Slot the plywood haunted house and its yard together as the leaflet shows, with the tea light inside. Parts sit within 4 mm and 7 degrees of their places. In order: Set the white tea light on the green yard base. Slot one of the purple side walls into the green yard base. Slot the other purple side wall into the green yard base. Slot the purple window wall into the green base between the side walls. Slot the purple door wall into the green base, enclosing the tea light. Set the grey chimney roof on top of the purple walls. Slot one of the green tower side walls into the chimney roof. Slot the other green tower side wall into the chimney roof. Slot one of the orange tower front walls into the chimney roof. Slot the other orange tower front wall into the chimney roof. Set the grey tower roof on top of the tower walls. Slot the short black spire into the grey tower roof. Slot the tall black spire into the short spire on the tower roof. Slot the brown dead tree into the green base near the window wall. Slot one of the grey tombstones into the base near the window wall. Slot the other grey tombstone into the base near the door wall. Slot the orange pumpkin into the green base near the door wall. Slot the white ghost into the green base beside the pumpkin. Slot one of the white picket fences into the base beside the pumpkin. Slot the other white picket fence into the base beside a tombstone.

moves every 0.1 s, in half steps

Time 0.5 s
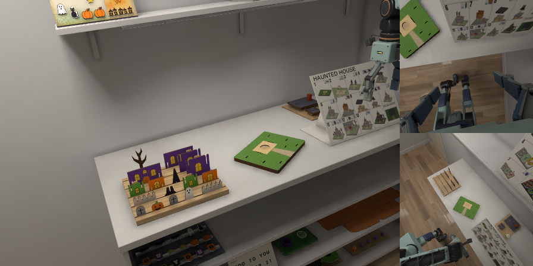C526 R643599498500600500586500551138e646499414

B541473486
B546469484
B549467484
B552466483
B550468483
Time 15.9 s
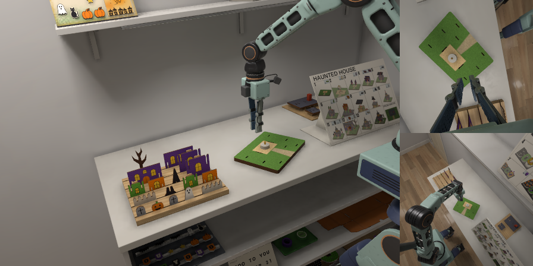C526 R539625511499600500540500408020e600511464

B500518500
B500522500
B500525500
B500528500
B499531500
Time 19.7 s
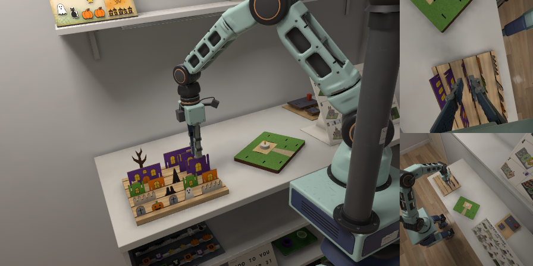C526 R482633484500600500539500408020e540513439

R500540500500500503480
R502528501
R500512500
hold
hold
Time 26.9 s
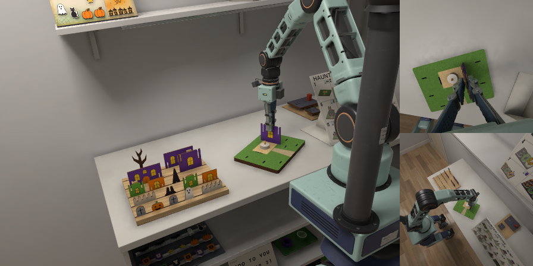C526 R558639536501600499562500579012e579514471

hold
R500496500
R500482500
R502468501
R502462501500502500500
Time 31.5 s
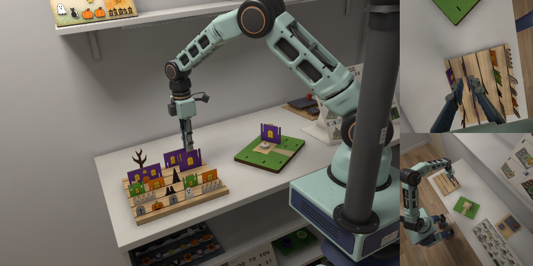C526 R475631496499600500539500408020e534520444

R500544500
R500542500502500501480
R500528500
R500512500
hold
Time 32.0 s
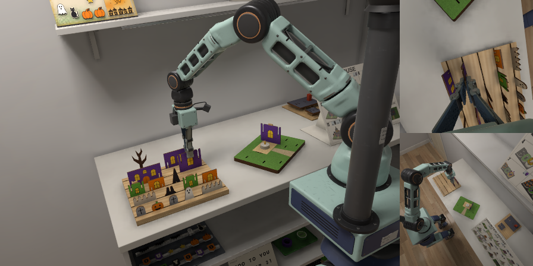C526 R475639496498600500539501408003e531523445

hold
hold
R500486500
R500474500500498500500
R501474498500488500500
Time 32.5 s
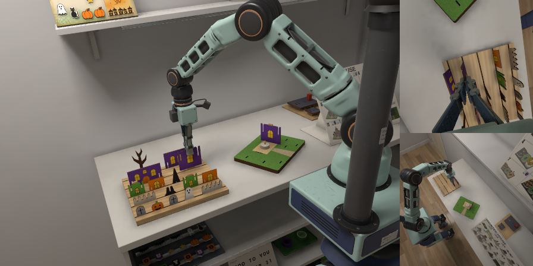C526 R475635496498600501541501409002e532522445

R503484500498478499500
R506490502498472499500
R510492506500468500500
R518492507500464500500
R523492507500464500500
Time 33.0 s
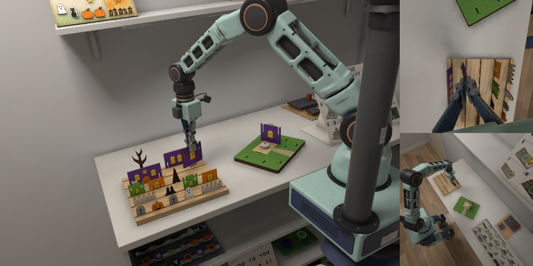C526 R478633497499600500566501425002e536519446

R529494509500466500500
R532494512500466500500
R540494515498466499500
R545494515498464499500
R550494516500464500500
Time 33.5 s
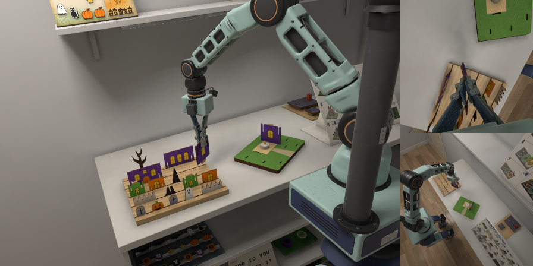C526 R488631500499600499587501451002e543515449

R554496517500464500500
R560496519500466500500
R564496520498466499500
R568496521500466497500
R573498523501466498500
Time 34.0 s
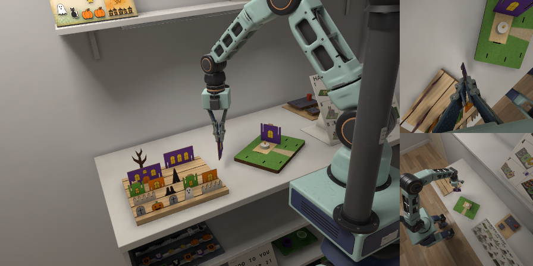C526 R506630505500600499599500483002e553510451

R574498524500464500500
R574498524498464499500
R570498523498464499500
R564498520500466500500
R558500518500466500500
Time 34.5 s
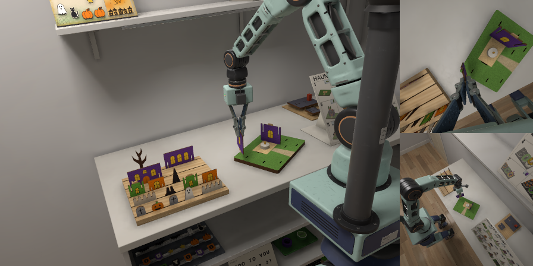C526 R525630511499600499599501517002e564507453

R554502517498464499500
R548502517501464498500
R544502516501464498500
R539502512500464500500
R533504510500466500500
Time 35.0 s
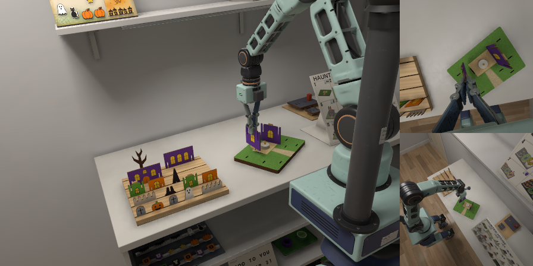C526 R537630515500600499587501549002e571506455

R529504509500466500500
R523504507498464499500
R516504506498464499500
R512506505500466500500
R506510502500474500500
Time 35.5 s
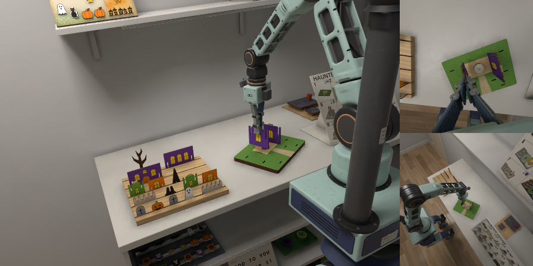C526 R543632516501600498566501575002e574506457

R504512501500482500500
R502512501
R500512500
hold
hold
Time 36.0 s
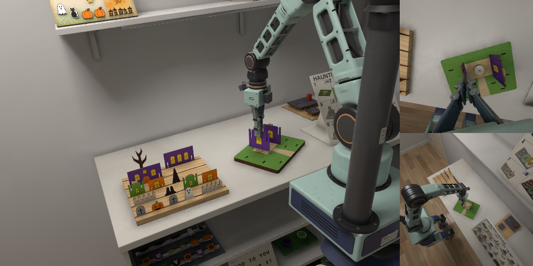C526 R543635516501600498562501578002e574507459

R500500500
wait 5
R498502499
R498506499
R500510500
R500512500
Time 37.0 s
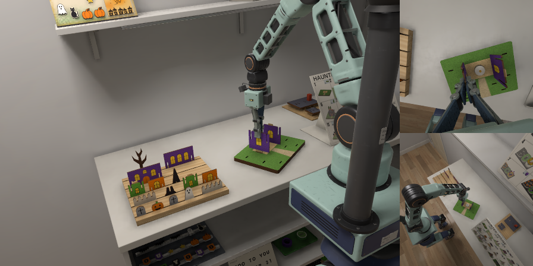C526 R543636516501600498562501578002e574507460

R500512500502500501500
R500510500
R500510500
R500512500
R500510500
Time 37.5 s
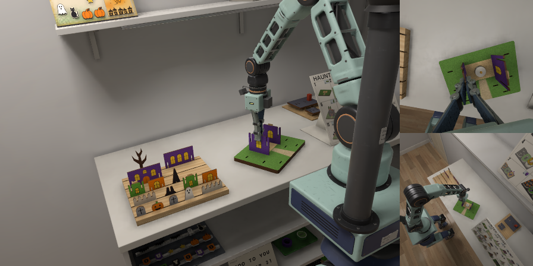C526 R543639516500600499562501578002e573508461

R500506500
hold
hold
R500500500
hold
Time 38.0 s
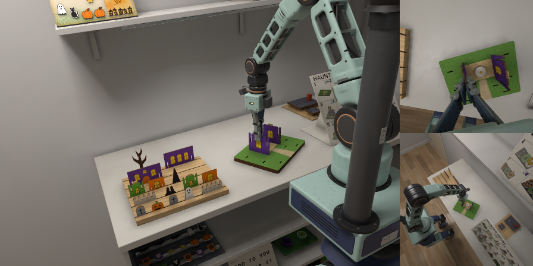C526 R543639516500600499562500578002e573508461

hold
hold
R500500500500500500514
R500500500500500500506
hold
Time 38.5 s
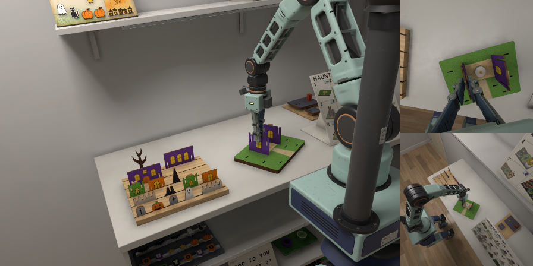C526 R543639516500600499562500578012e573508461

hold
hold
R500488500
R500474500
R500462500500498500500
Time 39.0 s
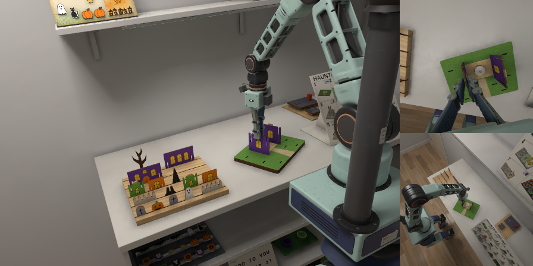C526 R543635516500600499562500578012e574507460

R499458502500496500508
R490468499500486500500
R479480497500474500500
R460490495498466499500
R441492489498466499500
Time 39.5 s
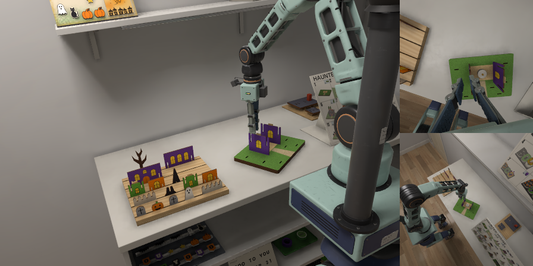C526 R536629515501600499544501590020e574506457

R421494488500466500500
R408496485500468500500
R401496484500472500500
R400498485500474500500
R400498485500478503500
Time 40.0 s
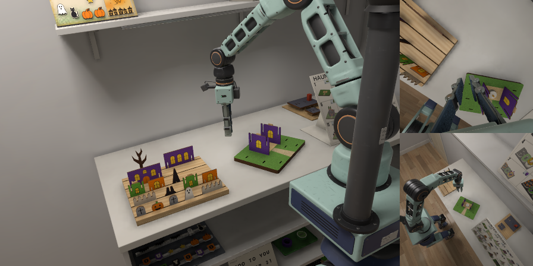C526 R511627512502600499518501598020e565510460

R400500485500480503500
R402502485502478501500
R401502484502478501500
R401502484500476500500
R402504485499474502500
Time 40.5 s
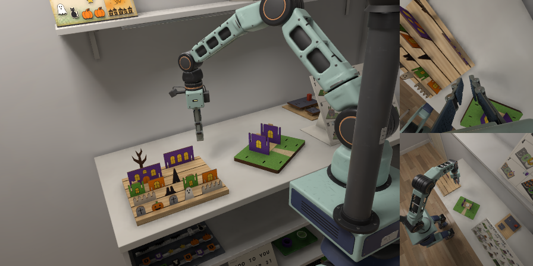C526 R483628507502600499496501600020e551520464

R407506486500470503500
R414508487502468501500
R433510490502466501500
R451512493500466503500
R471512497500474503500
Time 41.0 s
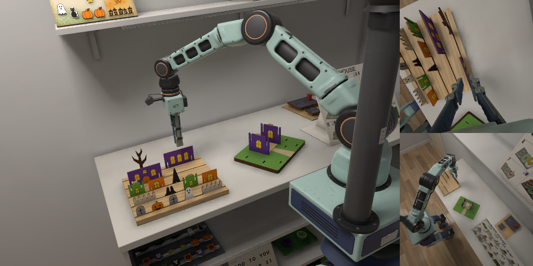C526 R465630505501600499466501594020e538532467

R487514500502482501500
R496516499
R498514499
hold
hold
